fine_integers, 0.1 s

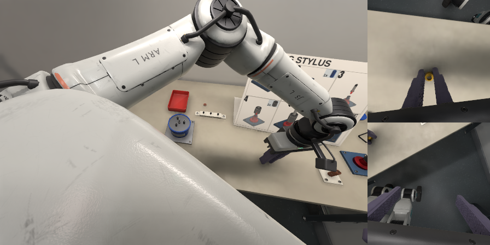R 319 -299 179, 0 0 -100, -7 -100 0, 128. L 461 -78 13, 0 0 -100, -72 70 0, 19. Base. Head 40 54. Camera 126 47 488, 45 38 -81, 65 -76 0
31898,-29948,17874,-31384,1158,4,12800,46131,-7769,1291,12263,-28921,36,1921,0,0,0,7012,9388

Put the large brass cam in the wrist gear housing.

31895,-29948,17872,-31399,1130,-18,12800,46130,-7768,2191,12243,-28935,56,0,-25,3,-3,6999,9386
